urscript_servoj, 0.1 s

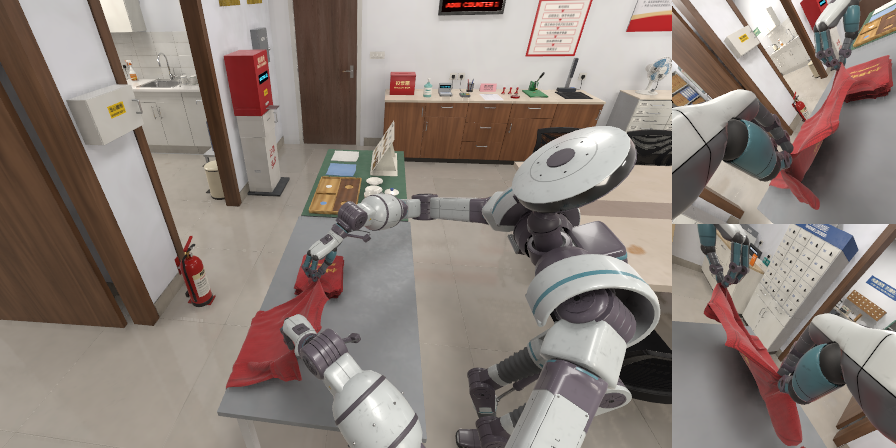R joints 79 48 -49 111 -119 57 -169, 758 -109 231, 21 18 -96, 72 64 27, 0, tips 19 55 151, 26 69 155, 5 67 153. L joints 69 51 -35 108 74 -57 -8, 761 193 235, 22 -22 -95, -66 68 -31, 0, tips 22 -54 151, 31 -70 153, 6 -67 152. Torso joints 451. Base. Camera 544 809 1075, 13 -82 -55, -99 -14 -2
servoj([1.3720, 0.8344, -0.8551, 1.9446, -2.0773, 0.9870, -2.9425]) # right
rq_move(255) # right
set_thumb([0.019, 0.055, 0.151]) # right
set_index([0.026, 0.069, 0.155]) # right
set_middle([0.005, 0.067, 0.153]) # right
servoj([1.2116, 0.8944, -0.6181, 1.8883, 1.2854, -0.9898, -0.1314]) # left
rq_move(255) # left
set_thumb([0.022, -0.054, 0.151]) # left
set_index([0.031, -0.070, 0.153]) # left
set_middle([0.006, -0.067, 0.152]) # left
set_torso([0.451])
set_base([0.000, 0.000, 0.0000])

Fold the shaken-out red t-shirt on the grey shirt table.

servoj([1.3284, 0.8684, -0.8719, 2.0045, -2.0966, 0.9883, -2.9250]) # right
set_thumb([0.025, 0.081, 0.139]) # right
set_index([0.029, 0.046, 0.145]) # right
set_middle([0.006, 0.060, 0.149]) # right
servoj([1.1525, 0.9349, -0.6220, 1.9523, 1.2742, -0.9816, -0.1171]) # left
set_thumb([0.026, -0.080, 0.138]) # left
set_index([0.029, -0.052, 0.145]) # left
set_middle([0.006, -0.061, 0.149]) # left
